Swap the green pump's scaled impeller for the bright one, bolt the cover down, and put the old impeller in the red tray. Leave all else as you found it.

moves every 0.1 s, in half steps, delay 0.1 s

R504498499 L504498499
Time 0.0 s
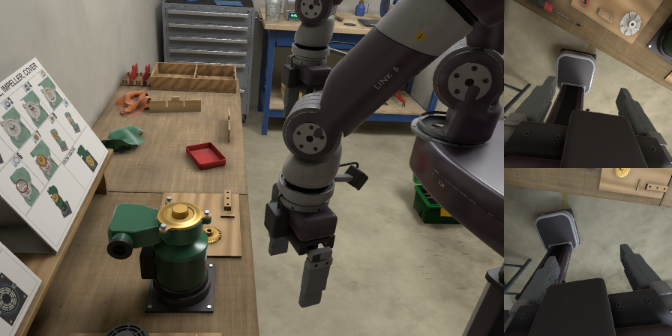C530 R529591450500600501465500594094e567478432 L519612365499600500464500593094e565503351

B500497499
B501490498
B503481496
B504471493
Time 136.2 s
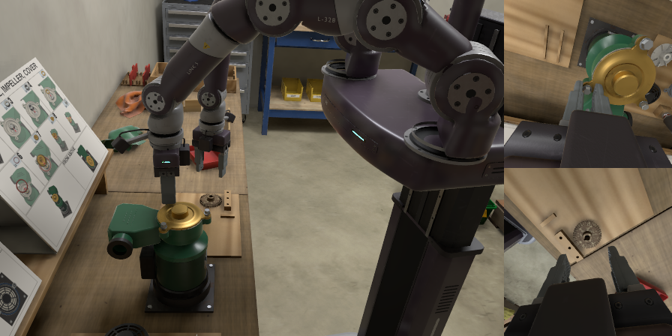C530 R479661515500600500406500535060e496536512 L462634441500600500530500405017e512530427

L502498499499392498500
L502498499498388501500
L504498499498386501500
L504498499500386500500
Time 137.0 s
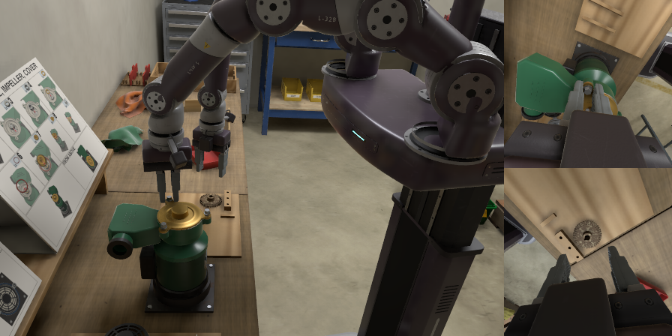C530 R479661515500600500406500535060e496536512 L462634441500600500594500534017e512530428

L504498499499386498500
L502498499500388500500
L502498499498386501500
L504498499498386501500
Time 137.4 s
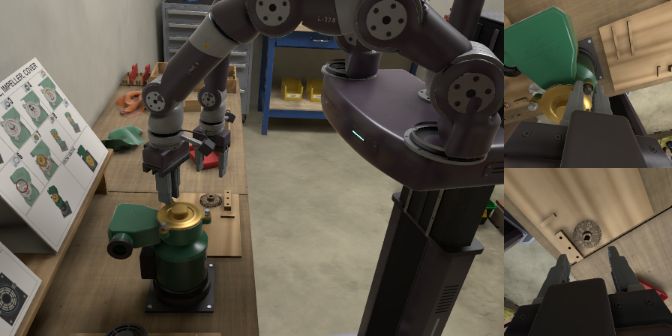C530 R479661515500600500406500535060e496536512 L462634441500600500534500594017e512530428

L504498499500386500500
L503498497500388500500
L501498497500388500500
L502498499500386500500
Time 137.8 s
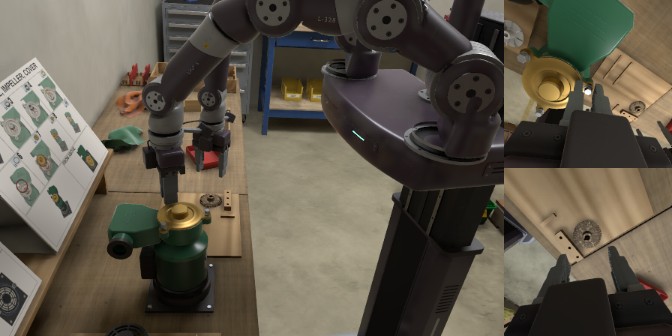C530 R479661515500600500406500535060e496536512 L462634441500600500450500586017e512530428

L504498499500386500500
L504498499498388501500
L502498499498388501500
L502498499501388502500
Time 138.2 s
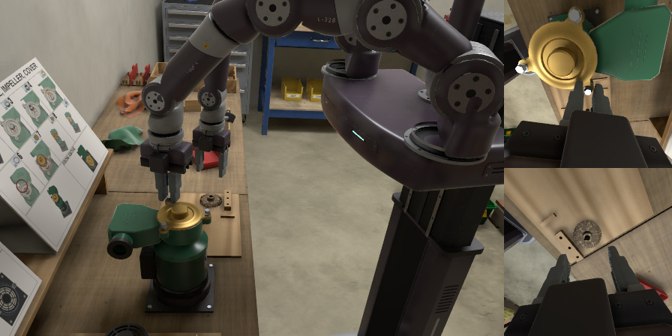C530 R479661515500600500406500535060e496536512 L462634442501600500400501506017e512531428

L503498497501386502500
L503498497500394500500
L502498499500436500500
L502498499500478500483
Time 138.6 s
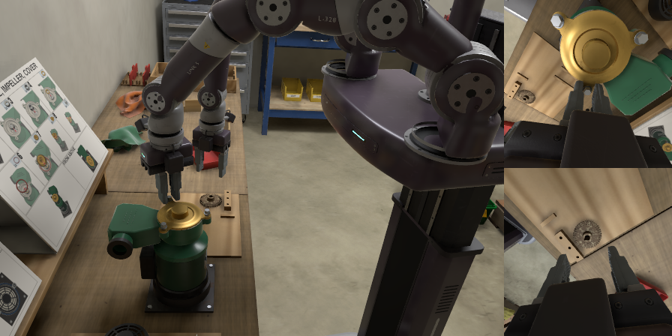C530 R479661515500600500406500535060e496536512 L462634441500600500421500439017e512530427

hold
hold
hold
L504498499500510500500
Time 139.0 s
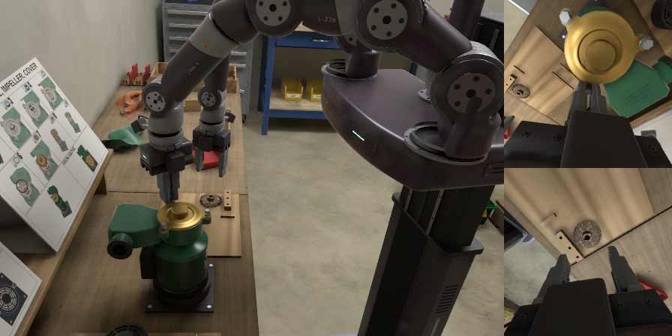C530 R479661515500600500406500535060e496536512 L462634442500600500422500438009e512530427

L504498499500550500500
L504498499500592500500
L504498499500610500500
L503498497501612502500
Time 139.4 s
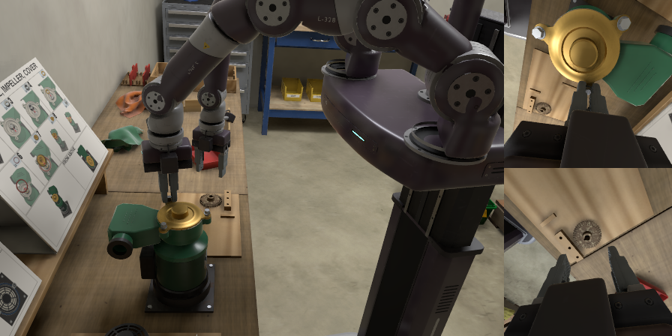C530 R479661515500600500406500535060e496536512 L462634442500600500400500492009e512530428

L503498497502612499500
L504498499502612499500
L504498499500612500500
L504498499500614500500
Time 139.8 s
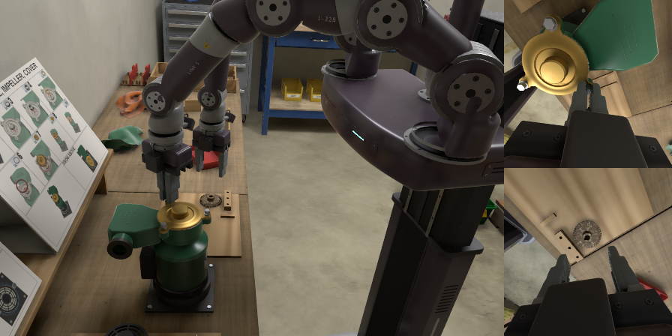C530 R479661515500600500406500535060e496536512 L462634442500600500429500571009e512530428

L504498499500614500500
L504498499502614499500
L503498497502614499500
L503498497500614500500
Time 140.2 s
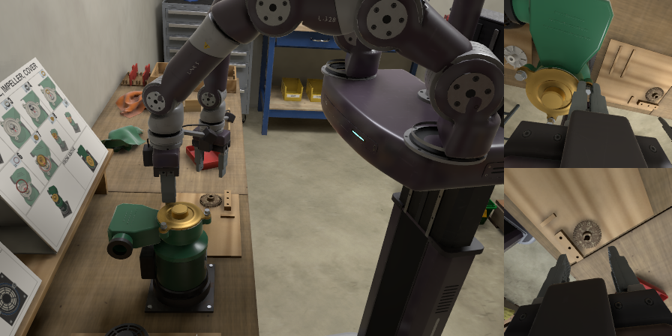C530 R479661515500600500406500535060e496536512 L462634442500600500509500600009e512530427

L503498497500614500500
L504498499500614500500
L504498499500612500500
L504498499502612499500
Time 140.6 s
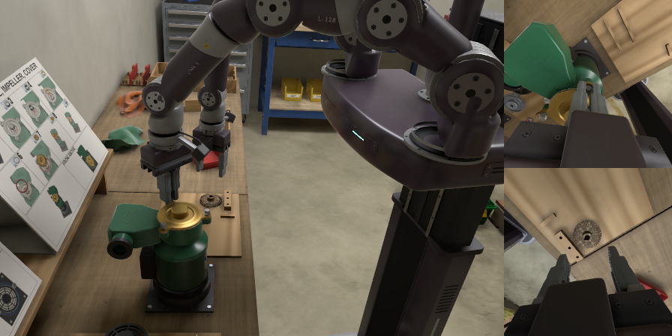C530 R479661515500600500406500535060e496536512 L462634441500600500582500557009e512530428

L504498499502612499500
L504498499501614502500
L503498497501612502500
L504498499500614500500
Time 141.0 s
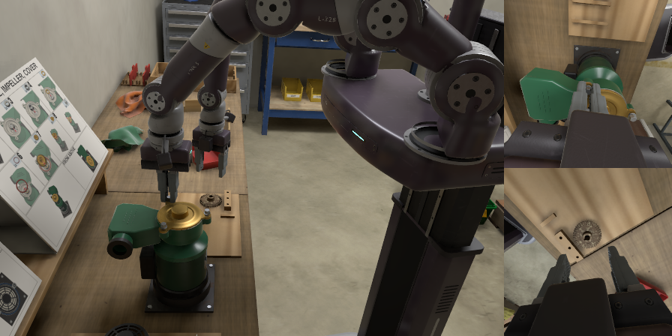C530 R479661515500600500406500535060e496536512 L462634441500600500597500474009e512530428

L504498499500614500500
L504498499502614499500
L504498499502614499500
L504498499500606500500
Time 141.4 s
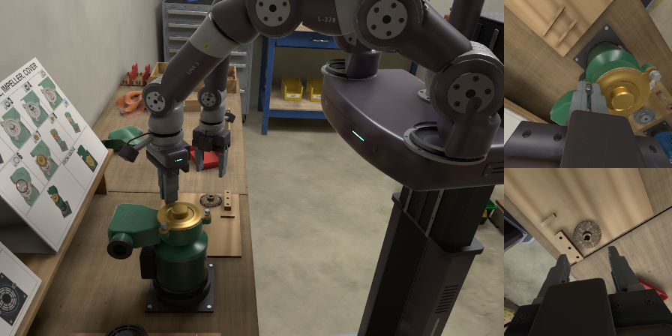C530 R479661515500600500406500535060e496536512 L462634441500600500543500409009e512531428

L504498499500566500500
hold
hold
L504498499500500500500
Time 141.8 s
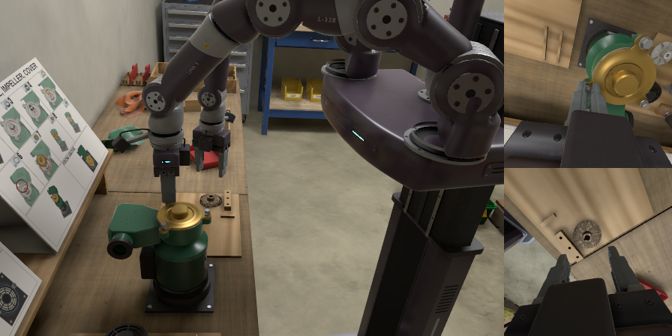C530 R479661515500600500406500535060e496536512 L462635442500600500515500401009e512531428

L504498499500500500514
L504498499500500500508
hold
L501498497
L501498497500492500500
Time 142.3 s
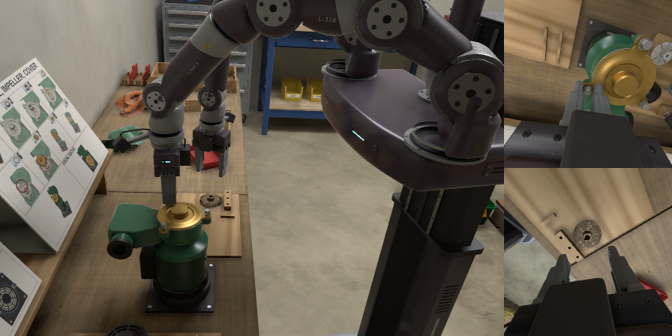C530 R479661515500600500406500535060e496536512 L462635442500600499514499401017e512531428

L501498497500452500500
L502498499501408502500
L502498499501390502500
L504498499500386500500
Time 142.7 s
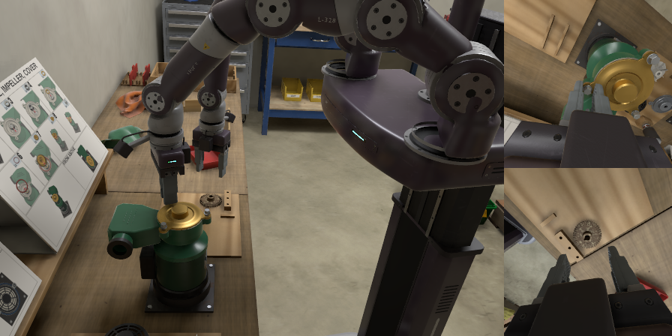C530 R479661515500600500406500535060e496536512 L462635442500600500558500418017e512530428

L503498497500386500500
L501498497500386500500
L502498499500388500500
L502498499499386498500
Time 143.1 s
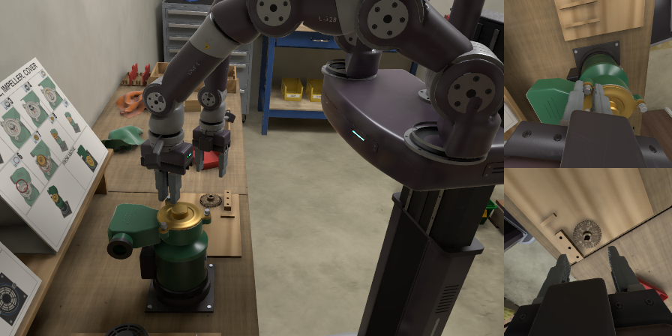C530 R479661515500600500406500535060e496536512 L462635441500600500600500492017e512530427

L504498499499388498500
L504498499498386501500
L504498499498386501500
L502498499500386500500
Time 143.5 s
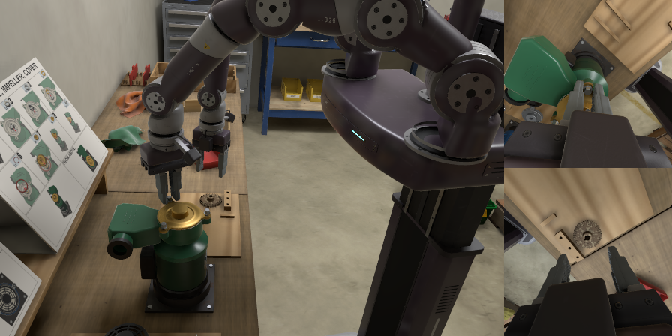C530 R479661515500600500406500535060e496536512 L462635442500600500570500571017e512531428

Re502502499 L501498497500388500500e494498500
L503498497500388500500
L504498499500386500500
L504500499500388500500
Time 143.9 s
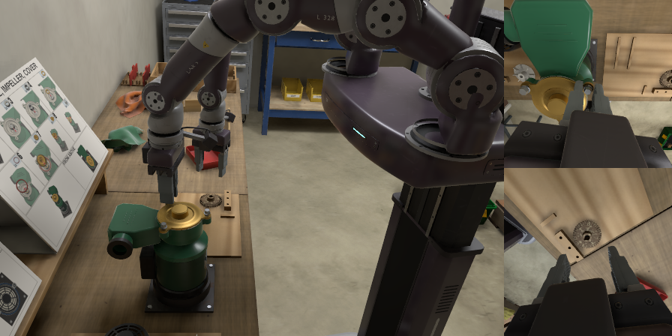C530 R479661515500600500406500535060e496536512 L462634441500600500501500600017e511530428

L502496499500386500500
L502498499500386500500
L501498497498386501500
L501498497498386501500
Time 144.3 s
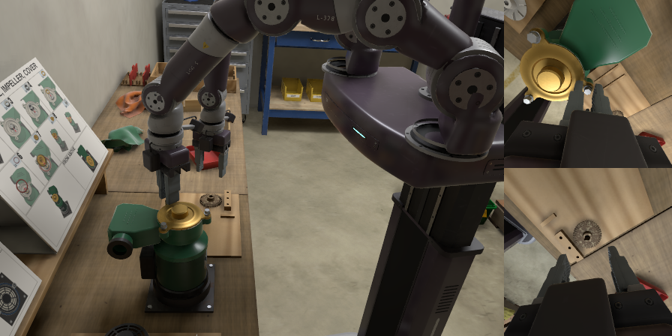C530 R479661515500600500406500535060e496536512 L462635442500600500425500566017e511530428

L502498499501386502500
L504498499501388502500
L504498499500386500500
L504498499500394500500
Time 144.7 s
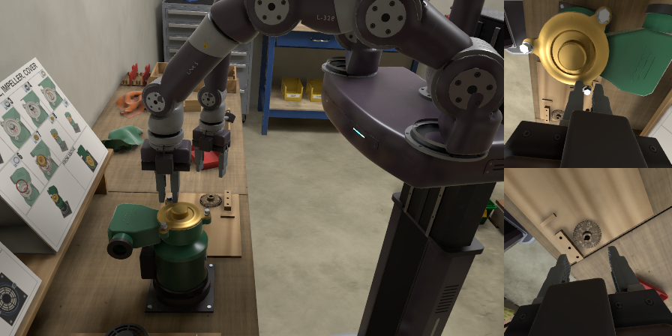C530 R479661515500600500406500535060e496536512 L462635441500600500404500473017e511530428

L502498499500436500500
L502498499500480500483
hold
hold
